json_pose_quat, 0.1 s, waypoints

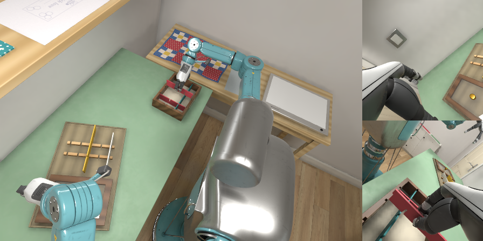R 386 -469 912, 0 4 -100, 11 99 4, 0, tips 15 39 124, 21 54 125, 4 53 126. L 504 260 1157, 0 0 -100, -100 0 0, 96, tips 15 12 123, 21 -106 124, 4 -106 125. Base. Camera 273 341 1779, 4 -58 -81, -92 -33 19
{"right": {"position": [0.386, -0.469, 0.912], "rotation": [0.001, 0.056, 0.998, 0.021], "gripper": 0.000, "thumb": [0.015, 0.039, 0.124], "index": [0.021, 0.054, 0.125], "middle": [0.004, 0.053, 0.126]}, "left": {"position": [0.504, 0.260, 1.157], "rotation": [0.000, -0.707, 0.707, 0.000], "gripper": 0.096, "thumb": [0.015, 0.012, 0.123], "index": [0.021, -0.106, 0.124], "middle": [0.004, -0.106, 0.125]}, "base": [0.000, 0.000, 0.000]}

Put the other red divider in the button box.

{"right": {"position": [0.384, -0.465, 0.910], "rotation": [0.013, 0.035, 0.999, 0.023], "thumb": [0.016, 0.049, 0.121], "index": [0.021, 0.049, 0.123], "middle": [0.005, 0.049, 0.124]}, "left": {"position": [0.504, 0.260, 1.156]}, "base": [0.000, -0.001, 0.000]}
